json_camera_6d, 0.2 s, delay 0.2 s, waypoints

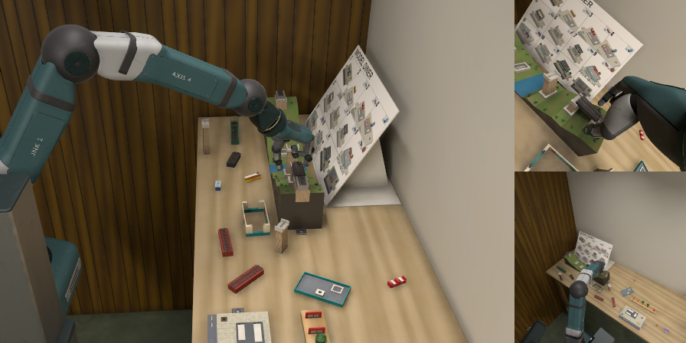R 83 -19 1362, -2 76 65, 97 -15 21, 31, tips 15 15 125, 15 79 126, 7 44 67. Base. Camera 867, 1 -84 -54
{"arm": {"position": [0.083, -0.019, 1.362], "rotation": [-0.258, -0.635, 0.728, 0.966, -0.154, 0.208], "gripper": 0.031, "thumb": [0.015, 0.015, 0.125], "index": [0.015, 0.079, 0.126], "middle": [0.007, 0.044, 0.067]}, "base": [0.000, 0.000, 0.000]}

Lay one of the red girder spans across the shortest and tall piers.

{"arm": {"position": [0.013, 0.016, 1.301], "rotation": [-0.190, -0.664, 0.723, 0.982, -0.115, 0.152], "gripper": 0.035, "thumb": [0.015, 0.013, 0.124], "index": [0.015, 0.082, 0.126], "middle": [0.007, 0.043, 0.074]}, "base": [0.000, 0.000, 0.000]}
